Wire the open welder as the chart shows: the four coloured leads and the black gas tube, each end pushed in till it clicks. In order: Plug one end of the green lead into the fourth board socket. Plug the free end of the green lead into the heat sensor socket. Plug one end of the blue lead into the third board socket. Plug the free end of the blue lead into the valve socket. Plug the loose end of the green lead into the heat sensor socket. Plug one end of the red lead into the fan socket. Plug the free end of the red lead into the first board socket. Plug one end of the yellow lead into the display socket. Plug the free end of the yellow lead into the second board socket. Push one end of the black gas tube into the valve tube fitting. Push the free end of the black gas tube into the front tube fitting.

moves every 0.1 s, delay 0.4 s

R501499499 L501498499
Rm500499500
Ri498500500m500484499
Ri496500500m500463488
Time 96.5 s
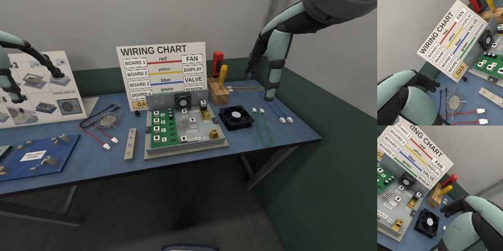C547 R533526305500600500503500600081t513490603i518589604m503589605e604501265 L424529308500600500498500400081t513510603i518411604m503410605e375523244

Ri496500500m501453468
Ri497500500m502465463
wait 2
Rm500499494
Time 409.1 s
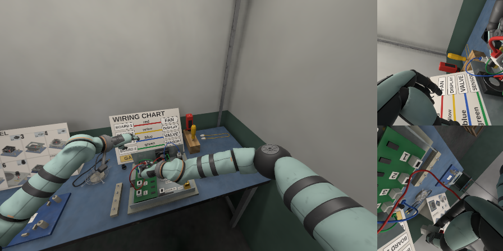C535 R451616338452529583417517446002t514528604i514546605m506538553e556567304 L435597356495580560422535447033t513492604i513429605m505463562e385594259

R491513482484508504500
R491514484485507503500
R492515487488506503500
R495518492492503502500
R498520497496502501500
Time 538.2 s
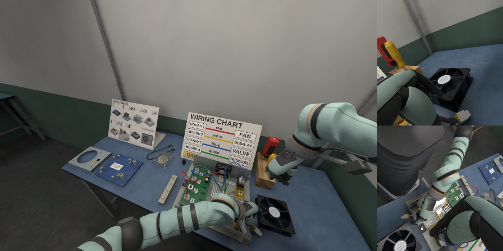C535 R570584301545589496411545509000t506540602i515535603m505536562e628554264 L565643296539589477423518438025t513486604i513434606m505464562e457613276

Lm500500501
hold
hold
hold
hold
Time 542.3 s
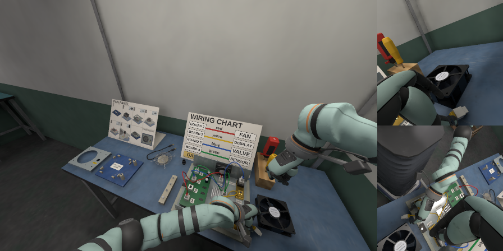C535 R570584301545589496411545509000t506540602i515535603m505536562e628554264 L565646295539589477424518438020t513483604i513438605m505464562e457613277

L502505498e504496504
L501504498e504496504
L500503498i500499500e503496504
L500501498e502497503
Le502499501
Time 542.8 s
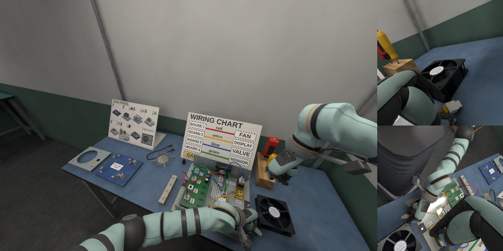C535 R570584301545589496411545509000t506540602i515535603m505536562e628554264 L567652294539589477423518438017t513482604i513441605m505464562e459611278

hold
Li500499500
Lt500500501
Li500498500
hold
hold
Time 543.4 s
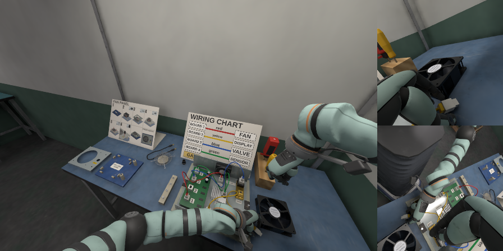C535 R570584301545589496411545509000t506540602i515535603m505536562e628554264 L567654294539589477424518438016t513481605i513441605m505464562e459610279

hold
Lt500500499
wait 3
L500498498t500498500i500501500e501496505
Lt500496500i500504500e501495505
hold
Lt500496500i500504500
Lt500497500i500505500
Lt500497500
Lt500497500i500505500
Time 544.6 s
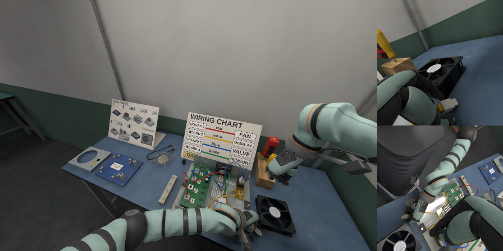C535 R570584301545589496411545509000t506540602i515535603m505536562e628554264 L567654293539589477424518438013t513478604i513442605m505464562e459609280

Lt500497500i500502500
Lt500497499i501504498
Lt501491497i502511496m500500498
Lt501485495i503516494m500500497
Lt501484494i502516494
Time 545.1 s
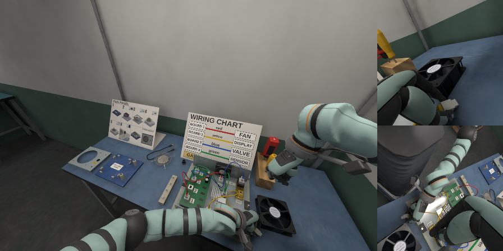C535 R570584301545589496411545509000t506540602i515535603m505536562e628554264 L567654293539589477424518438007t513475604i513447606m505464562e459609280

Lm500500497
hold
Li503515494m500500497
hold
hold
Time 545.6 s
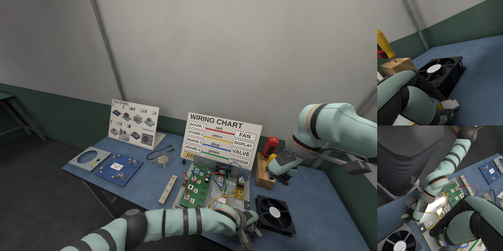C535 R570584301545589496411545509000t506540602i515535603m505536562e628554264 L567654293539589477424518438004t513473604i513449605m505463560e459609280

Lm500500498
hold
hold
Lt502486495m500500498
hold
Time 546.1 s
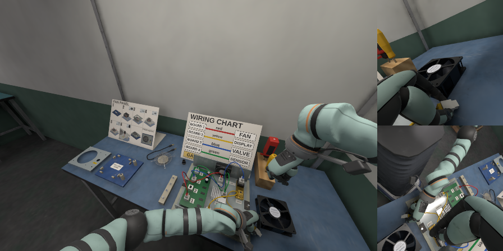C535 R570584301545589496411545509000t506540602i515535603m505536562e628554264 L567654293539589477424518438004t513473603i514449605m505463556e459609280

hold
Lm500499499
hold
hold
hold
hold
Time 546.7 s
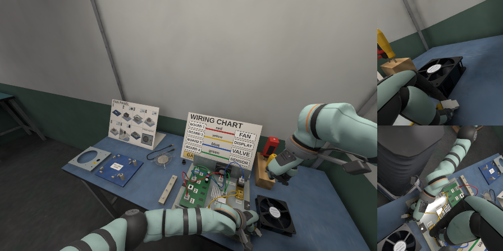C535 R570584301545589496411545509000t506540602i515535603m505536562e628554264 L567654293539589477424518438004t513473603i514449605m505462553e459609280

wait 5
Lt503486495
hold
L498496500
L498492500
L498488500
L498485500500500501500
L497481500
L495478501501499502500
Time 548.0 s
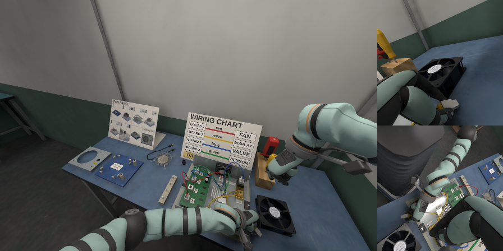C535 R570584301545589496411545509000t506540602i515535603m505536562e628554264 L567652294539589477423518438004t514473603i514449605m505462553e459609281

R497498501501498501500t506496502 L493475503502497504500
R494498505502495503500t506494502i498509503 L492471504502496506500
R491498509503491505500t506493502i498510503 L489469505502495507500
R488497512505488507500t506487502i497516502e493520510 L485469508503494509500
R487498514506486508500t506493502i498510502 L481472511504493511500
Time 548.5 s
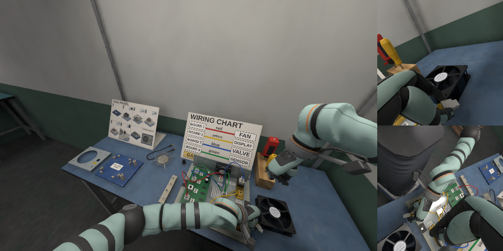C535 R570584302544590497411545508000t506540602i515535603m505536562e628555265 L565642295536591479424516437004t514473603i514449605m505462553e457607284

R488498515506486508500t506489502i498514502 L478477513504492512500
R488498515506486508500t505494501i499508501 L474481515505491513500
R488497514506485508500t501491500i499509500 L471484519505491514500
R487497514506485508500t500496500i499504500 L469487521505491515500
R486499515505486508500t500492500i499508500 L468488520505490515500
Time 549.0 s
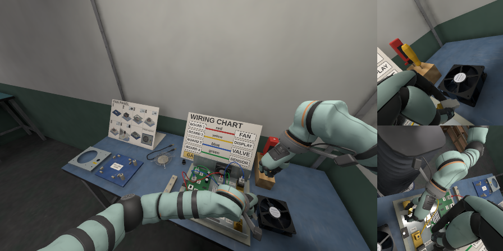C535 R564583309531594513406532490000t511532604i514547605m505536562e624564269 L556627300522597488431507428004t515473603i514449605m505462553e457601289

R487499516506486508500t500496500i500504500 L467490520505490515500
R488499516506485508500t500491500i500509500e483522511 L467493521505490515500
R488499516506486508500t500496500i500504500 L468496520505490515500
R487499515506486508500t500492500i500508500 L469499518505490516500e497490507
R488499513506487508500t500496500i500503500 L470502518506490515500
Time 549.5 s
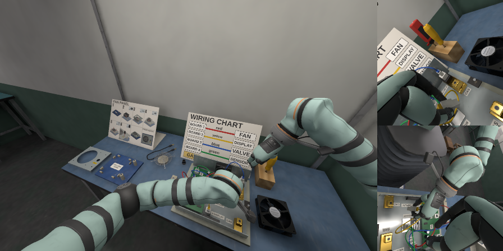C535 R556583319509595529408519466012t512522604i513556605m505536562e617574275 L538621312497600499444497417004t515473603i514449605m505462553e454595294

R491499511505489506500t500492500i500508500 L470504519506490515500e497492505
R494498507503493504500t500492500i500507500 L471506517505491515500e496484509
R497498502 L471508516505491515500e496477513
L471509515504491514500e497481510
L474511514504492511500e497492504
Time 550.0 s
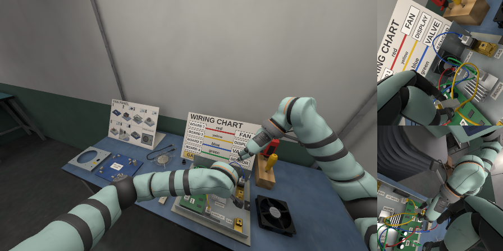C535 R550583327486592537417510445025t512514604i513565605m505536562e608582280 L521621323469595505462493408004t515473603i514449605m505462553e452590297

L479515512503494508500
L485519507501497504500
L491519503
L496517501
L498513500
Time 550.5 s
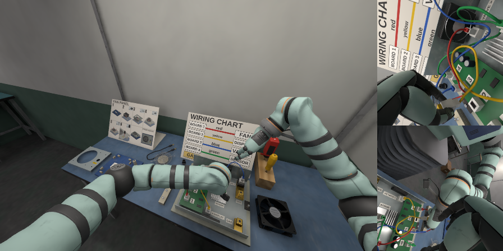C535 R549583328484591538418509443034t512507604i513571605m505536562e607583281 L506628332447585506478493403004t515473603i514449605m505462553e449584301

L498509499
L499505499
L499501499t500486495
hold
hold
